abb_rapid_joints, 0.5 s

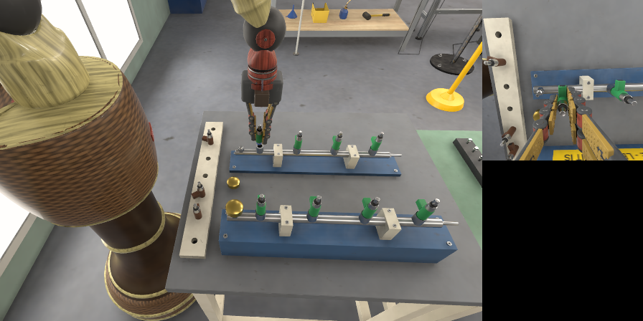R joints 18 15 44 97 0 24 92, 487 -149 127, -1 0 -100, 94 -35 -1, 17. Torso joints 418. Base. Camera 286 -631 631, 19 62 -76, 95 -32 -2
MoveAbsJ [18.3,14.6,43.8,97.4,0.3,24.2,92.1], vmax, fine, tool0;
g_MoveTo 16.7;
Set_torso [418.3];
Set_base [0.0,0.0,0.0];

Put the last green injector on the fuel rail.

MoveAbsJ [18.1,15.3,43.7,96.7,0.3,24.3,92.6], vmax, fine, tool0;
g_MoveTo 0.0;
Set_base [0.1,-0.1,0.0];
